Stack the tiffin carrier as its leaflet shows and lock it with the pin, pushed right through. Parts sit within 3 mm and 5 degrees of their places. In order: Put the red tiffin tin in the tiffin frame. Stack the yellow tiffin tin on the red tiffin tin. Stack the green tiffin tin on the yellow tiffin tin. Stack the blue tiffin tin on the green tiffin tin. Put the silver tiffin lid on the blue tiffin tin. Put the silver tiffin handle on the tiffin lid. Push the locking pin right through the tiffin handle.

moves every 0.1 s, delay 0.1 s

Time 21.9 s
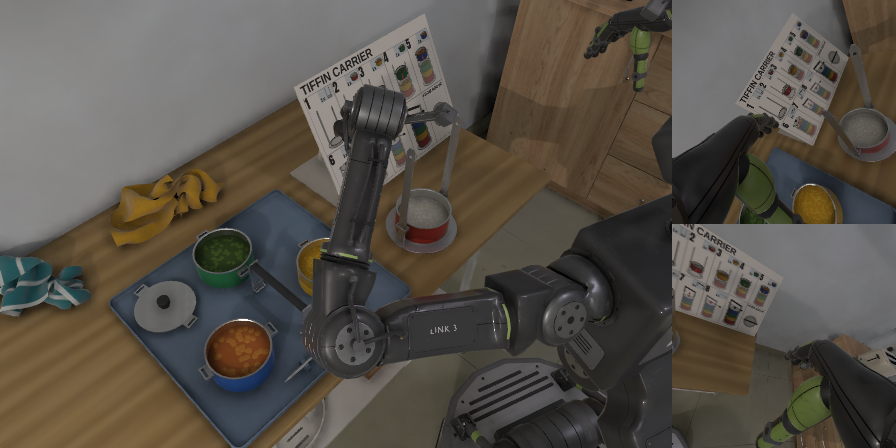C548 R623636464500600500460500592096t515488623i521606624m504606625r487607622l472604602e702617459 L510660422498600501506501400096t515526615i521380616m504380616r488379613l472386595e500658338

L488528493500519500500
L488528494500519500500
L487528494499520500500
L488528493499520500500
L488528493499519500500
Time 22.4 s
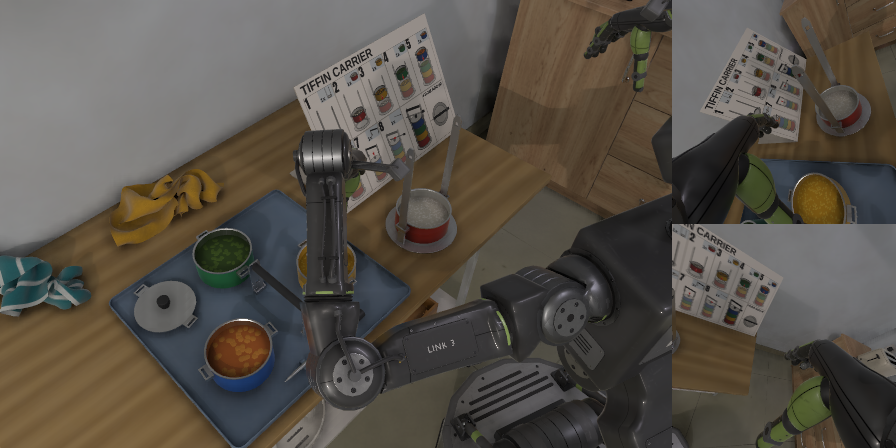C548 R623636464500600500460500592096t515488623i521606624m504606625r487607622l472604602e702617459 L502676418499600501470500405096t515526615i521380616m504380616r488379613l472386595e501668333

L488528493500519500500
L488528493500519500500
L488528492499519500500
L488527492499519500500
L489522494500516500500
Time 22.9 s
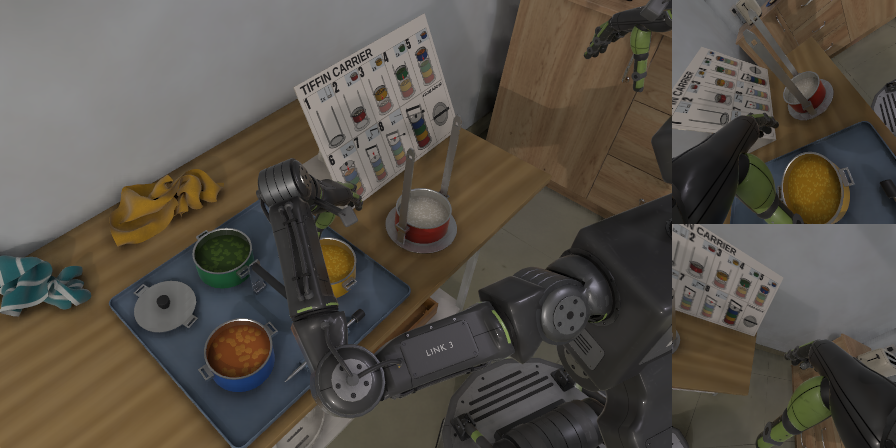C548 R623636464500600500460500592096t515488623i521606624m504606625r487607622l472604602e702617459 L495692413500600500438500421096t515526615i521380616m504380616r488379613l472386595e501670332

L492516496500512500500
L496509498500507500500
L499504500499503500500
L501500500
hold
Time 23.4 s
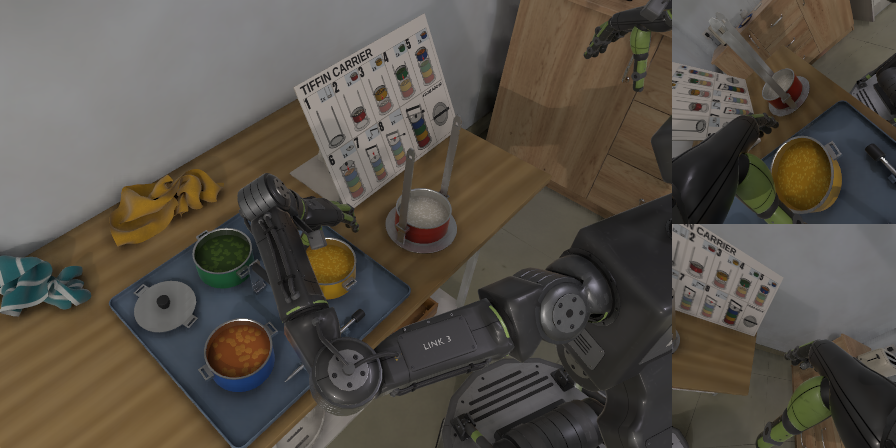C548 R623636464500600500460500592096t515488623i521606624m504606625r487607622l472604602e702617459 L492698412501600499426500432096t515526615i521380616m504380616r488379613l472386595e501669333

hold
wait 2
L501499501
L501499502
hold
hold
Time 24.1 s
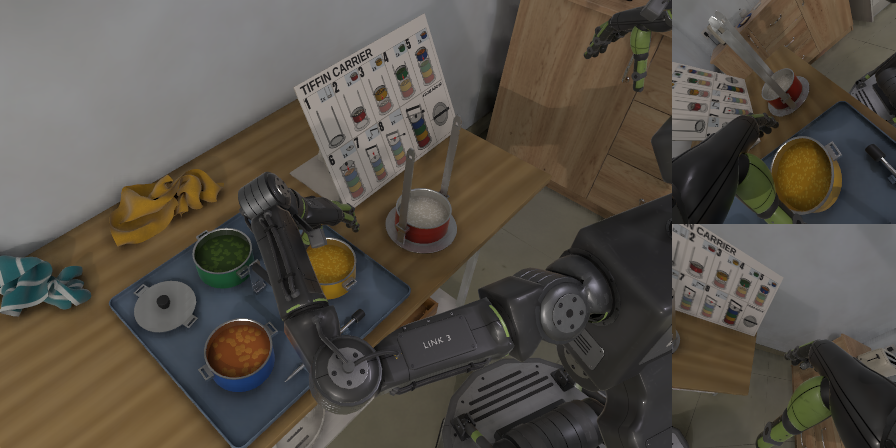C548 R623636464500600500460500592096t515488623i521606624m504606625r487607622l472604602e702617459 L492698412501600499426500432096t515526615i521380616m504380616r488379613l472386595e501669334

hold
L501510500501500501500t500498501i500503501m500499500r500502501l499499499
L501521500t500493503i500505502m500501500
L501525500t500498501i500502501m500499500
L501523500t500494502i500503501m500501500
L502521500t500491504i500505502m500503501
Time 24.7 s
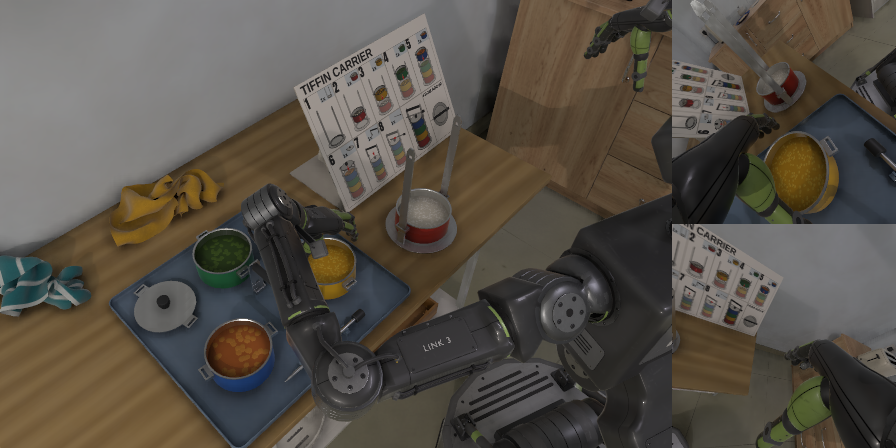C548 R623636464500600500460500592096t515488623i521606624m504606625r487607622l472604602e702617459 L493707412500600500427500432096t515522617i521384617m504380616r488381614l472387596e501672332

L501518500t500489504
L501511501t500493503r500505503l500502502
Lt500509496i500496499m500499501r500500501l500497498
L500501500500501500500t499512495i500496499r500499500
Lt498512495i499496499
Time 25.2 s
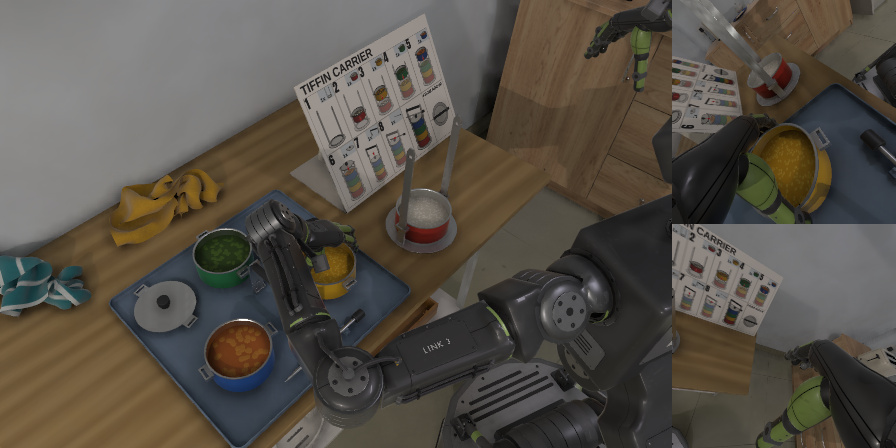C548 R623636464500600500460500592096t515488623i521606624m504606625r487607622l472604602e702617459 L493713412500600500426500432096t515519618i521383617m504382618r488383616l472387596e502673331

Lt500504498
Lt500497502i500501501m500506504r500507504l499506504
Lt501487507i500503501m500512507r500513507l500511508
Lt500488507m500512506r500513506l500511508
Lm500500499r500512503l500506504
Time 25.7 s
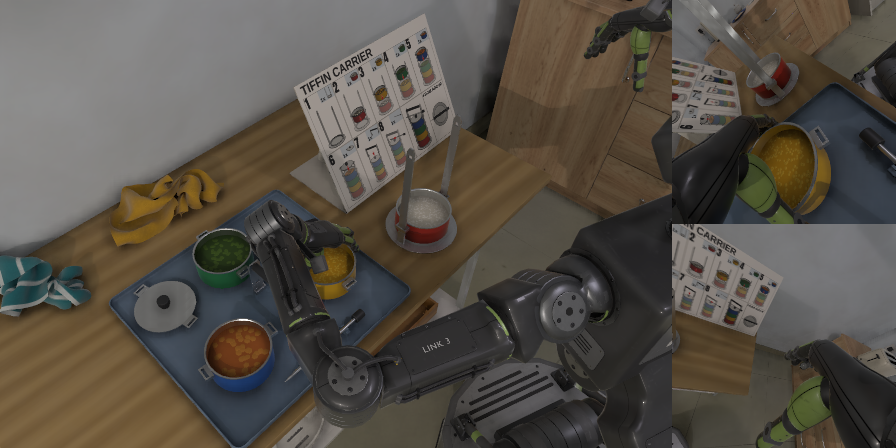C548 R623636464500600500460500592096t515488623i521606624m504606625r487607622l472604602e702617459 L493713412500600500426500433096t515521619i521382617m504387622r488390620l472395602e502673331

Lt501492501i500507503m500503499r500501500l500497498
Lt500480505i500512505m501506500
Lt500473505i500516506m501510502
Lt499479504m501510502r501503501
Lt499479504i499515506m500512503r501504501l499500500
